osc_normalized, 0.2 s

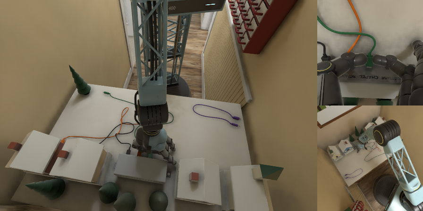R 743 -293 25, 14 -6 -99, 38 93 -1, 9, tips 0 -18 159, 30 96 176, 0 14 161, -30 102 174. Base. Camera 923 -321 676, -52 15 -84, 24 97 2

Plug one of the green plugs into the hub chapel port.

[0.003, -0.003, 0.000, 0.000, 0.000, 0.000, 1.00, 0.000, 0.000, 0.000, 0.000, 0.000, 0.000, 0.000, 0.000, 0.000, 0.000, 0.000, 0.000, 0.000, 0.000, 0.000]
